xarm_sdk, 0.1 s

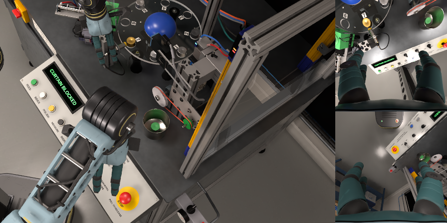R 456 28 420, 0 0 -100, 0 100 0, 112, tips 19 -66 131, 19 66 131, -19 66 131, -19 -66 131. L 341 439 269, 12 6 -99, 37 -93 -1, 112, tips 19 66 131, 19 -66 131, -19 -66 131, -19 66 131. Camera 522 -224 1166, 4 46 -89, 98 14 12
right.set_servo_cartesian([456.1, 27.8, 420.1, -179.8, 0.0, -180.0])
right.set_gripper_position(850)
right.move_thumb(18.6, -65.8, 131.2)
right.move_index(18.6, 65.7, 131.2)
right.move_middle(-18.6, 65.7, 131.2)
right.move_ring(-18.6, -65.7, 131.2)
left.set_servo_cartesian([341.1, 439.0, 269.5, -179.3, -7.9, 21.5])
left.set_gripper_position(850)
left.move_thumb(18.7, 65.9, 131.3)
left.move_index(18.6, -65.7, 131.2)
left.move_middle(-18.6, -65.9, 131.4)
left.move_ring(-18.6, 66.2, 131.2)

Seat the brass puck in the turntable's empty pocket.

right.set_servo_cartesian([456.2, 27.8, 420.2, -179.9, 0.1, -180.0])
left.set_servo_cartesian([333.9, 407.5, 282.2, -179.3, -5.0, 14.5])
left.move_index(18.6, -66.3, 131.3)
left.move_middle(-18.6, -65.8, 131.5)
left.move_ring(-18.6, 66.1, 131.3)
